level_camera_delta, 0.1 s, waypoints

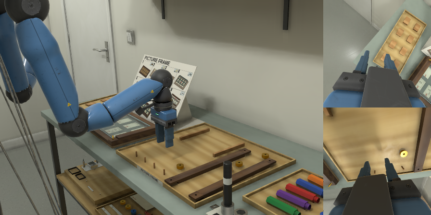R -17 543 1259, 0 100 0, 56 0 -83, 44. L -541 436 1905, 25 82 51, 90 0 -44, 46. Base. Camera 1470, -2 31 95, 100 5 0

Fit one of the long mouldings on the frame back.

R553502441500502500500 L501500499500500501500 B500500500
